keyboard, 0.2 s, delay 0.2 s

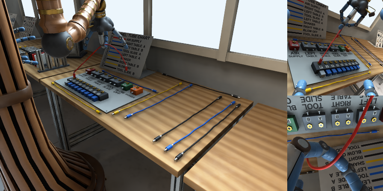R -224 268 1189, 3 98 22, 4 -22 97, 0, tips 0 -7 163, 121 0 174, 0 6 163, -121 0 175. L -664 261 1173, 98 -2 19, 5 -95 -32, 195, tips 0 110 179, 110 0 179, 0 -109 179, -109 0 179. Camera 505, 0 44 90, 100 0 0

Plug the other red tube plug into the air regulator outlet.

R> d8 f11 s27 k1 e5 L> s1
